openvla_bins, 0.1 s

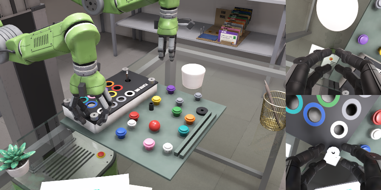R -143 63 789, 2 84 55, 99 6 -13, 31, tips 19 -23 147, 18 23 147, -18 24 147, -18 -24 147. L 91 -146 1020, 2 84 55, -22 54 -81, 5, tips 19 11 147, 18 -11 147, -18 -11 147, -18 11 146. Base. Camera 551, -2 -84 -55

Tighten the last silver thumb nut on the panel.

130 128 128 127 90 103 62 128 128 128 128 128 128 128 128 128 128 128 128 128 128 128 128 128 128 10 128 128 128 128 128 128 128 128 128 128 128 128 128 128 128
